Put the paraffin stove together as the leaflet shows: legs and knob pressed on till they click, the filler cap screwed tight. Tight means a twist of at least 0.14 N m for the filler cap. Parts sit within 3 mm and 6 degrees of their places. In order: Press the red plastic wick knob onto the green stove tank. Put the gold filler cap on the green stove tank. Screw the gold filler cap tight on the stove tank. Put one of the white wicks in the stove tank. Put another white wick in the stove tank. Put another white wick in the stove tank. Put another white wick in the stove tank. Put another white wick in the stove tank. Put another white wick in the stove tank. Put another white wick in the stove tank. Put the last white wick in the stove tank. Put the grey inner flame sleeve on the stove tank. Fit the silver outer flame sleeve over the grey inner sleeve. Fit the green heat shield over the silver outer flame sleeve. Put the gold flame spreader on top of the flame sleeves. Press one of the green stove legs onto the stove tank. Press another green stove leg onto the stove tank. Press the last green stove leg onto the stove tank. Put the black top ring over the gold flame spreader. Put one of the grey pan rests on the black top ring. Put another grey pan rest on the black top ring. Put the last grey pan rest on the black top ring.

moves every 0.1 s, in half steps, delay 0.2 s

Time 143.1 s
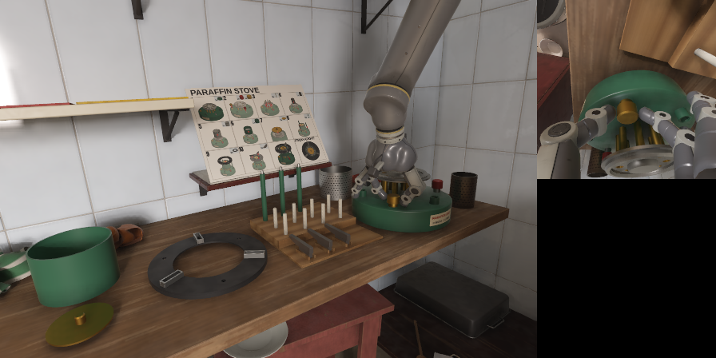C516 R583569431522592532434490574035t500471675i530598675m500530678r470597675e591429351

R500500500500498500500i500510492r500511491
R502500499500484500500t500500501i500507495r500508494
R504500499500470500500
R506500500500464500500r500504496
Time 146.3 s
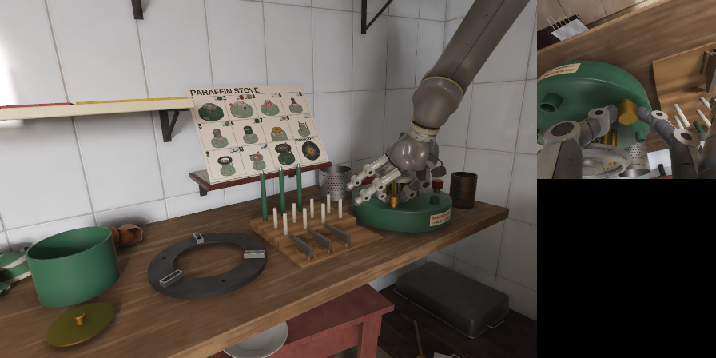C516 R584569431486592536401489488025t500476675i530617663m500525678r470617663e621426354

R500498500500532500500i500492505r500492505
R500500500501532497500i500492505r500492505
R500498500501532497500i500492505r500492505
R500498500500532500500i500492505r500492504
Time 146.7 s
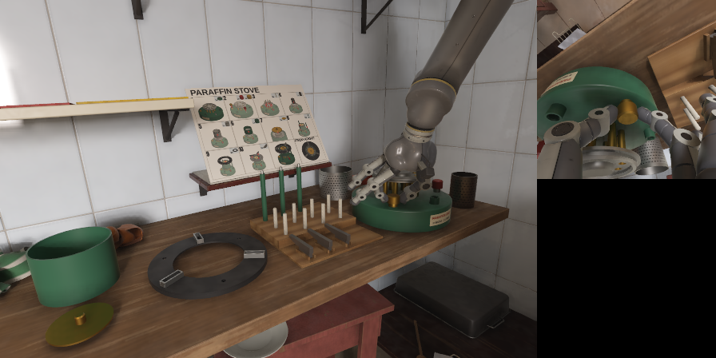C516 R583569431494592538401489511025t500476675i530607669m500525678r470607670e609425351

R501500502500532500500i500492504r500493504
R500498500500532500500r500494503
R500498500500532500500
R501500502499532498500i500497501r500497501
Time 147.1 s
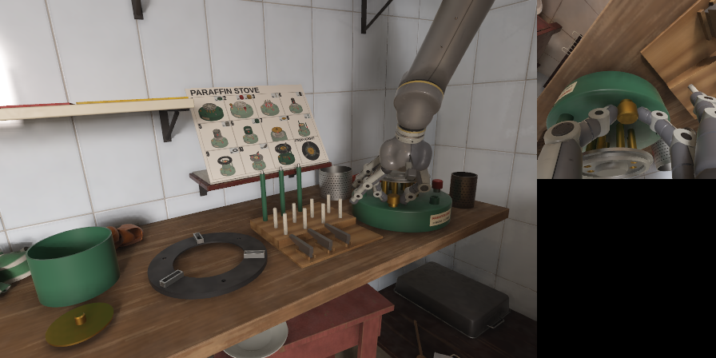C516 R583569431504592539407489535025t500476675i530598675m500524678r470598675e600426350

R501500502499532498500
R501500502502532499500
R501500502502532499500
R501500502500530500500
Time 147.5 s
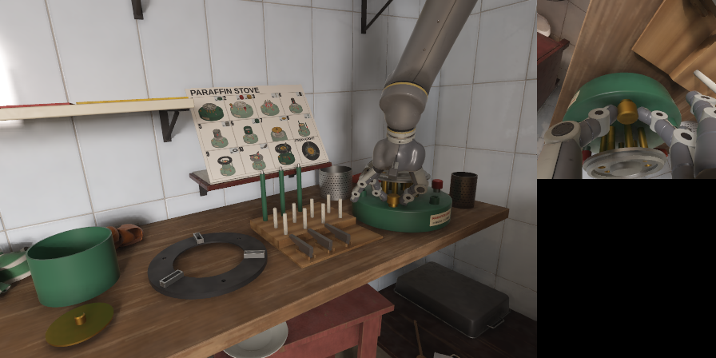C516 R583569431512592536416490554025t500476675i530595676m500524678r470594676e595427350

R501500502500528500500
R503500501500518500500
hold
hold
